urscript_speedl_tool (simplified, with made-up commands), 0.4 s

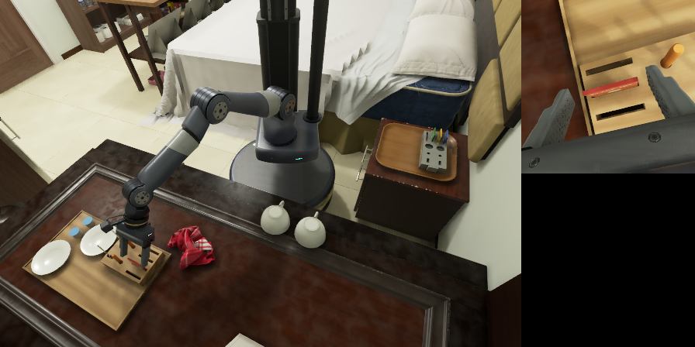R -461 788 362, -25 82 -51, -90 0 44, 76. Base. Camera 996, -6 75 65, 100 8 0

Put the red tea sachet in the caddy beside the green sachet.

speedl(in_tool([-0.024, 0.000, 0.048, 0.00, 0.00, 0.00]), a=5)
rq_move(78)
set_base([0.000, 0.000, 0.000])
